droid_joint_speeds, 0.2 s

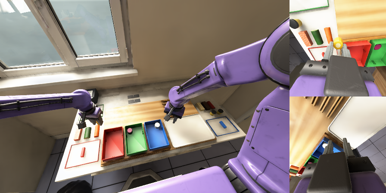R joints 160 0 3 130 5 -35 54, 389 -232 115, 0 -1 -100, -63 -78 1, 34. L joints 137 35 32 114 -42 -65 49, 458 198 113, -1 -1 -100, -30 -95 1, 29. Torso joints 720. Base. Camera 128 -15 635, 67 -14 -73, -21 -98 0

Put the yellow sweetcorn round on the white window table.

[0.05, -0.38, 0.55, -0.09, 0.28, -0.05, 0.65, 0.64, -0.30, 0.18, -0.22, -0.60, 0.00, 0.06, -0.02, 0.74, 0.004, 0.000, 0.000, 0.00]
